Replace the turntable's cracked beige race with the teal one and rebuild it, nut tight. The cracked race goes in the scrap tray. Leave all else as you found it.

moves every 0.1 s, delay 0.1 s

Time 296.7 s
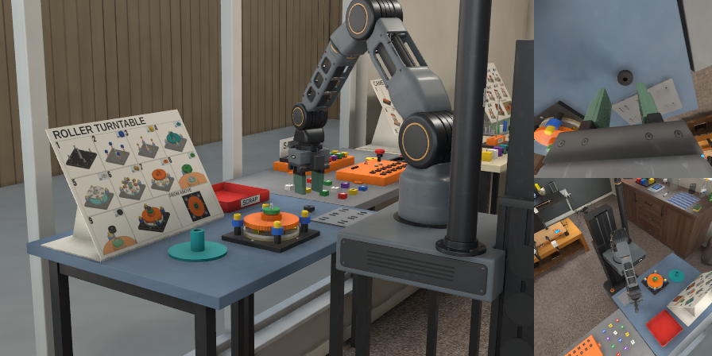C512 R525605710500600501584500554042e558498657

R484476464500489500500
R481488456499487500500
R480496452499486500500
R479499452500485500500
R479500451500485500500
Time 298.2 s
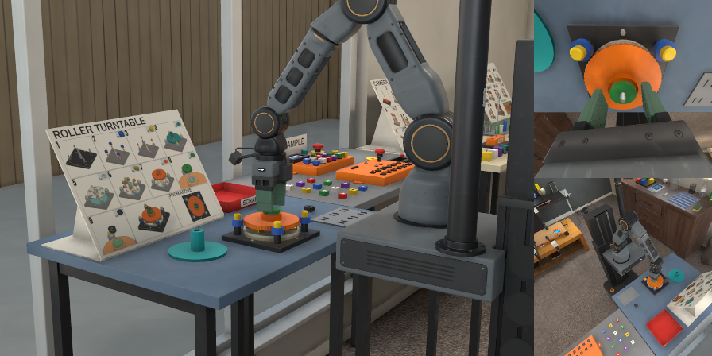C512 R500606654500600500541500591054e550491632

R500503500500500500460
R500501500500500500460
R500500500500500500461
hold
hold
hold
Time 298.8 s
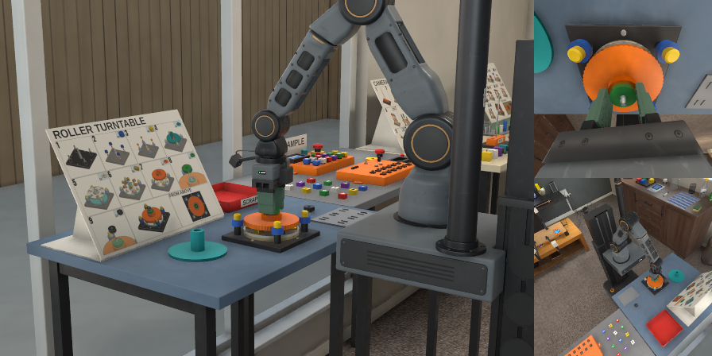C512 R500607654500600500541500591038e549492633

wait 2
R500493500
R500485500
R500478499
R499477497500499500500
R495480485499495500500
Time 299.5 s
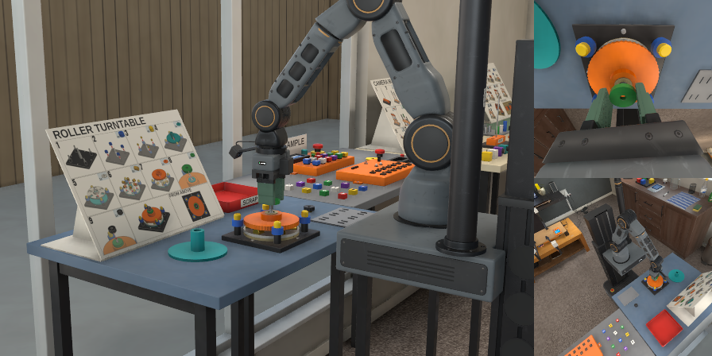C512 R500599654500600501541500591038e554489630

R491485472499491500500
R488492460500487500500
R486497454500485500500
R486503452500484500500
R487510454499485500500
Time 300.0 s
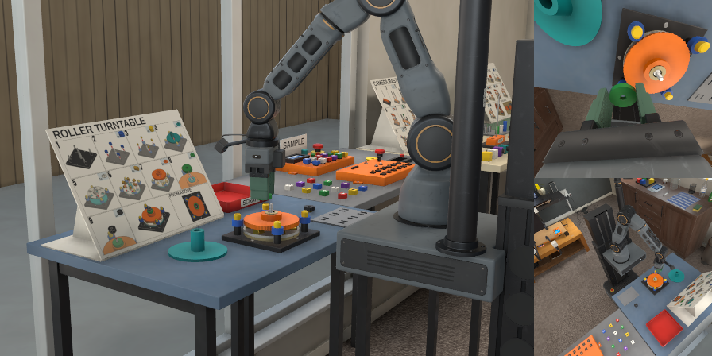C512 R494595634500600501519499598038e555488623

R489522461499488500500
R491534471499491500500
R495544483500494500500
R498548492
R500541498
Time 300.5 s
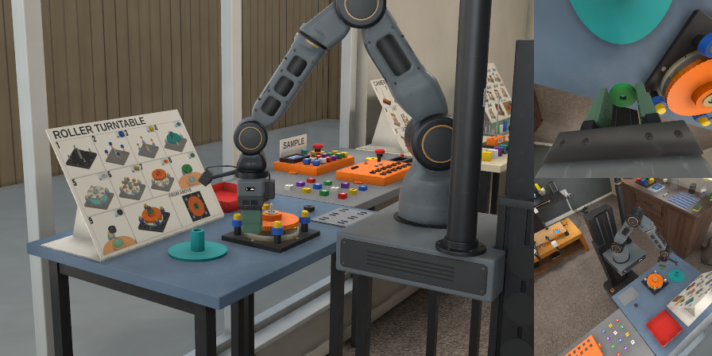C512 R490613620500600501504499600038e540495619

R500529500
R501517500
R501510500
hold
hold
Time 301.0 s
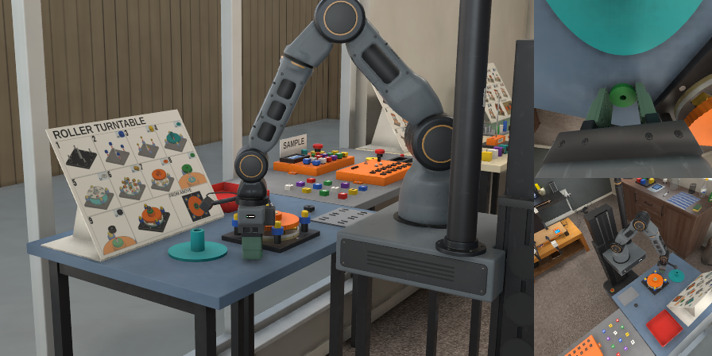C512 R490622620500600500504500600038e534500619

hold
R500500500500500500516
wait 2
R500499501
hold
R500498500
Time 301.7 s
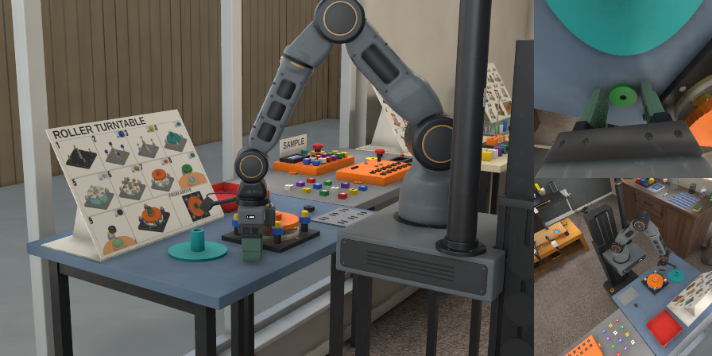C512 R490622620500600500505500600054e534500619

R500492500
R500483500
R501469503
R502459507500502500508
R504457516500505500500
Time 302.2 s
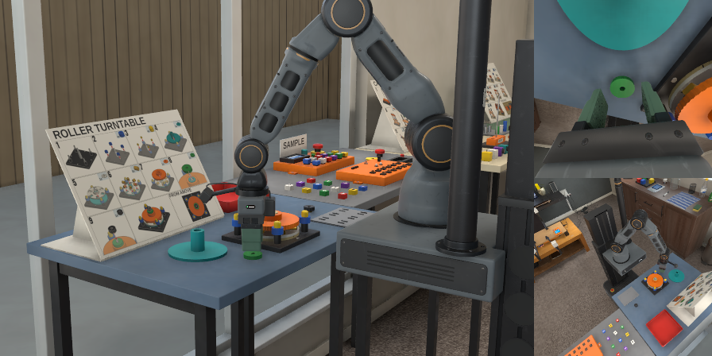C512 R490613621500600500505500600054e542494619

R507462525500508500500
R510474535500511500500
R512486543500514500500
R514496548500516499500
R514502548500516499500
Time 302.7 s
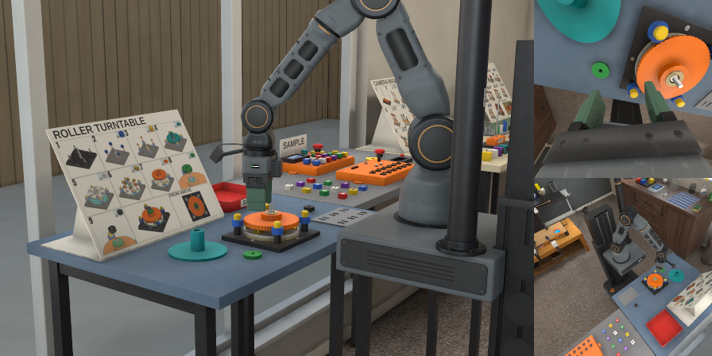C512 R495598638499600500523500597062e554488625

R512511541500513500500
R509519532500510500500
R506524519501506500500
R503525508501503500500
R501519501
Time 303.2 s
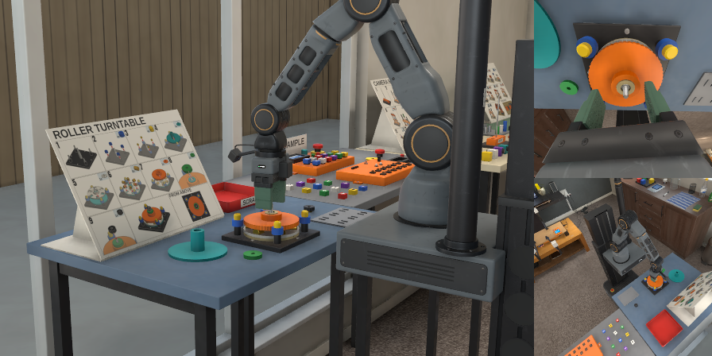C512 R500606654499600500541500591062e549492633

R500512500500500500460
R500505500500500500460
R500502500500500500460
hold
R500500500500500500460
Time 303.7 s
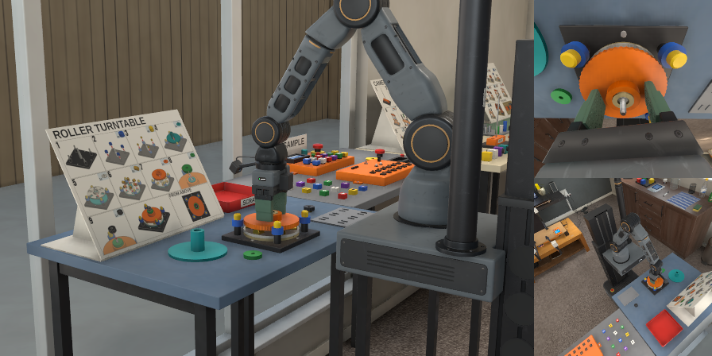C512 R500611654500600500541500591056e547493634

R500500500500500500460
R500500500500500500490
R500500500500500500490
R500500500500500500490
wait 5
R500493500
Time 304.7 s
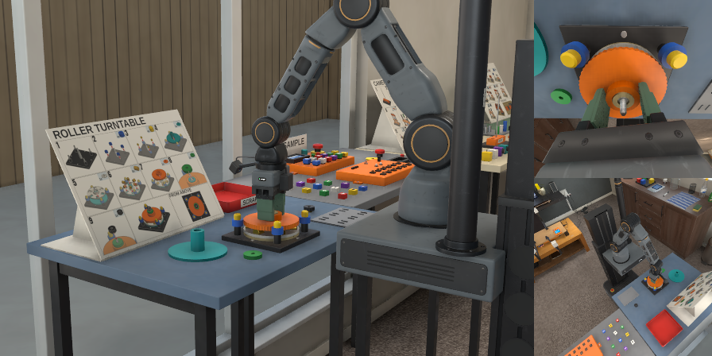C512 R500611654500600500541500591046e547493634

R500485500
R500477500
R500473500
R499473498500499500500
R497476493500498500500
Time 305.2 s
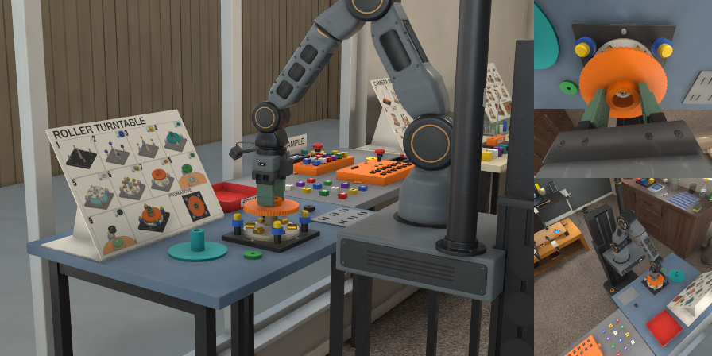C512 R500599654499600500541500591046e554489631

R492482479500494500500
R486488465500489500500
R483494455500486500500
R482498451500485500500
R481500449500485500500
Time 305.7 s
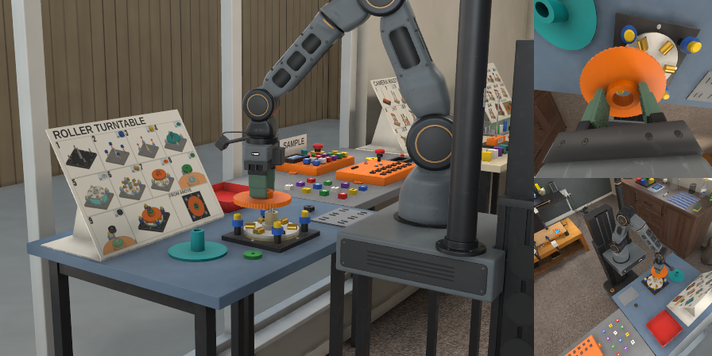C512 R493594636500600501523499597046e555488623

R481500449499485500500
R481500449499485500500
R481501450499485500500
R481502450500485500500
R482506451500485500500
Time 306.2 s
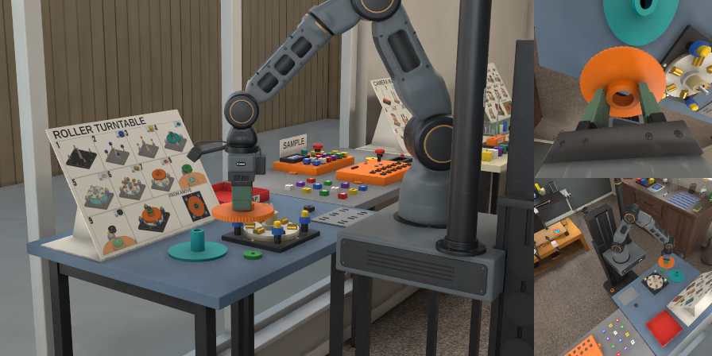C512 R483594609500600501496499600046e548491614

R484516457499487500500
R487528466499489500500
R492541479499493500500
R497547489
R499542497500499501500
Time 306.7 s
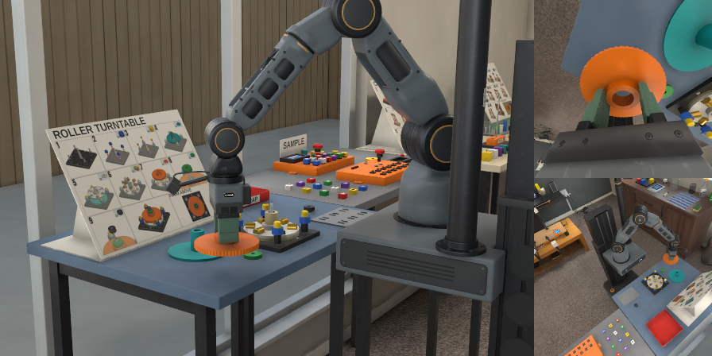C512 R478610594500600500480500598046e535500607

R500531499
R500519500
R500511500
hold
hold
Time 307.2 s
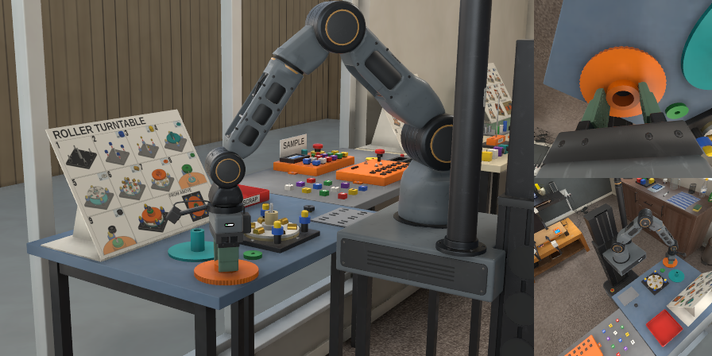C512 R478619594499600500479500598046e530504605

hold
R500503501500500500516
hold
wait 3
R500499500
R501490500
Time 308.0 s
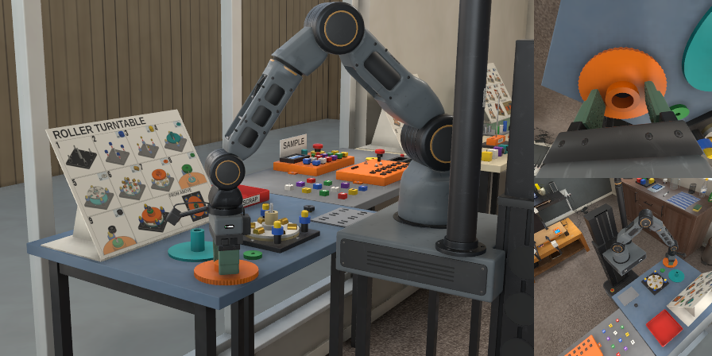C512 R478619594500600500479500598062e530505605

R501480501
R502465505500502500500
R505455511500505500462
R511458522500509500500
R516469533500514499500
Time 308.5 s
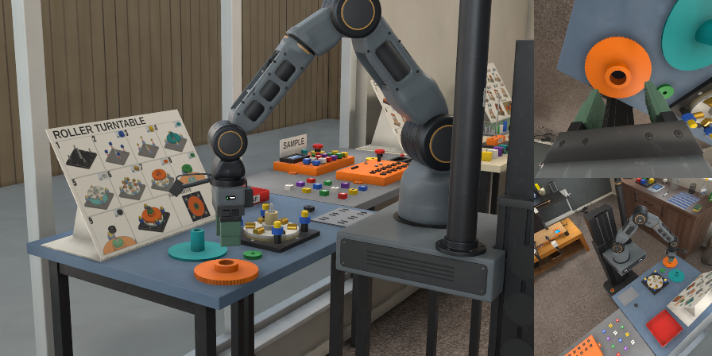C512 R480602598499600500486500599062e541495610

R521483542500518499500
R524494548500520500500
R526499551500521500500
R526500551500522499500
R526500551501522499500
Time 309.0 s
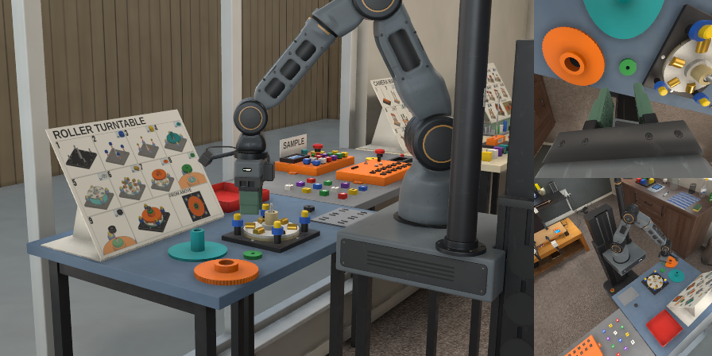C512 R493597623499600499521501598025e553488619

R526501551501521500500
R526501551501521500500
R525502548500520499500
R519504537500516499500
R512505525501510500500
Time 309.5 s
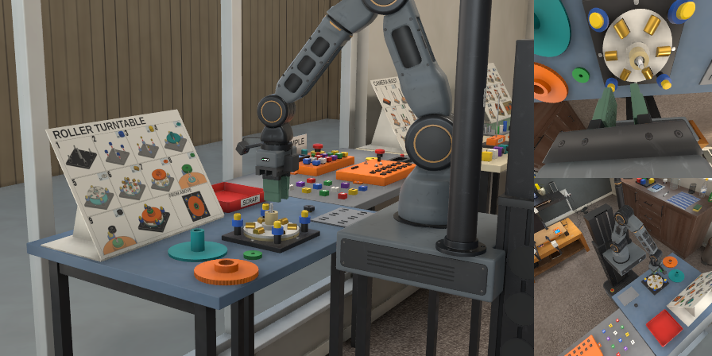C512 R505598647500600499554501584024e559487627

R506504512501505500500
hold
hold
hold
hold
hold
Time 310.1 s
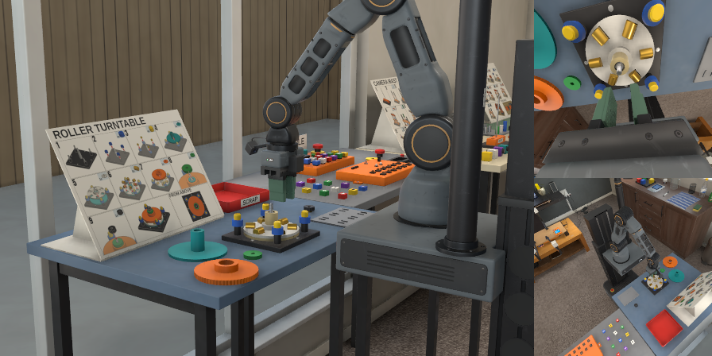C512 R507599650500600500558500582024e559487628

hold
R503497503500489500500
R506496506500477500500
R509501507500469500500
R510510507500467500500
R507526505500476500500
